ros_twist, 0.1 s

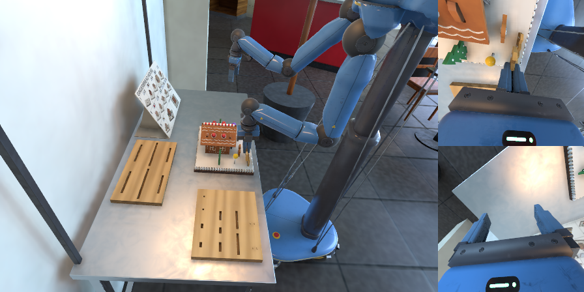R 584 -255 239, 0 0 -100, 0 100 0, 94. L 362 221 125, -8 -1 -100, -95 -31 7, 7. Base. Camera 243 1095 872, 21 -73 -65, -94 -33 7

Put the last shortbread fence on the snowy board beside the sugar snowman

right_twist: {linear: {x: 0.000, y: 0.000, z: 0.000}, angular: {x: 0.00, y: 0.00, z: 0.00}}
right_gripper: {position: 0.094}
left_twist: {linear: {x: 0.046, y: -0.233, z: -0.004}, angular: {x: 0.04, y: 0.01, z: -0.04}}
left_gripper: {position: 0.000}
cmd_vel: {linear: {x: 0.000, y: 0.000}, angular: {z: 0.00}}
